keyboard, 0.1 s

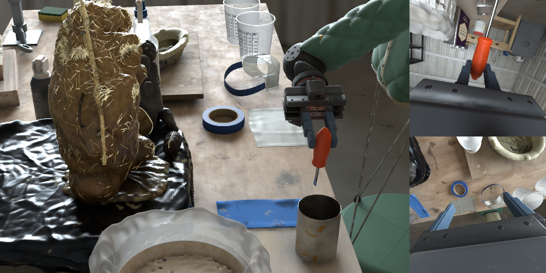R -22 559 1714, 0 100 0, -5 0 100, 110. L 205 643 1050, 5 28 -96, 100 1 6, 28. Camera 911, -1 52 86, 100 1 0

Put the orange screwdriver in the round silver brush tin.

L> d3 f4 s5 x28
